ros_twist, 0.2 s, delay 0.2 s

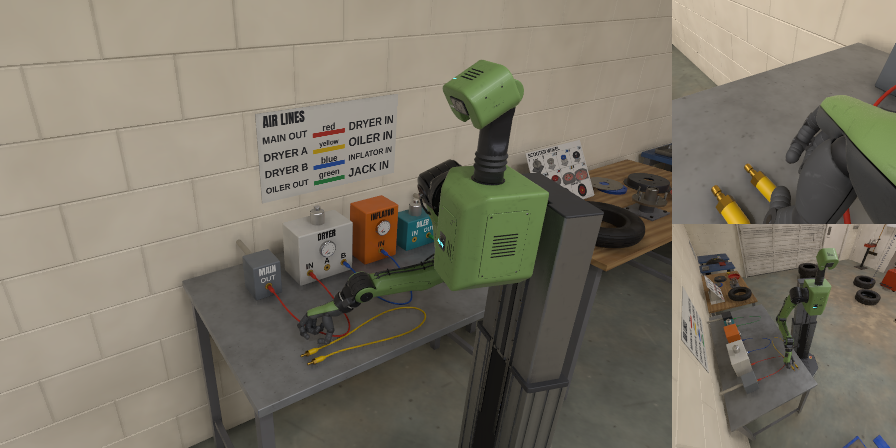R 397 -233 32, 29 33 -90, 77 -64 1, 15, tips 17 26 107, 17 68 108, 7 43 74, -10 40 66. Base. Camera 565 877 986, -19 -87 -45, -98 21 0

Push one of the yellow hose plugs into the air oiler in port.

twist: {linear: {x: 0.000, y: 0.000, z: 0.000}, angular: {x: 0.00, y: 0.00, z: 0.00}}
gripper: {position: 0.015}
thumb: {thumb_x: 0.000, thumb_y: 0.000, thumb_z: 0.000}
index: {index_x: 0.000, index_y: 0.000, index_z: 0.000}
middle: {middle_x: 0.000, middle_y: 0.000, middle_z: 0.000}
ring: {ring_x: 0.000, ring_y: 0.000, ring_z: 0.000}
cmd_vel: {linear: {x: 0.000, y: 0.000}, angular: {z: 0.00}}
